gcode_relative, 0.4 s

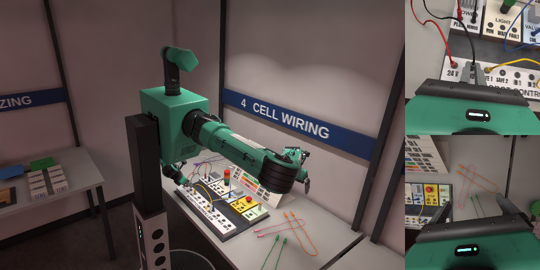R 435 -456 337, 34 8 -94, 22 -98 0, 110. L 212 144 83, 65 1 -76, 1 -100 0, 11. Base. Camera -509 -1103 1089, 50 76 -42, 83 -55 -1

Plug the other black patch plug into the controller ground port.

T2 G91 G1 X-1.2 Y0.0 Z-9.0 A0.0 B0.0 C0.0 S0.0
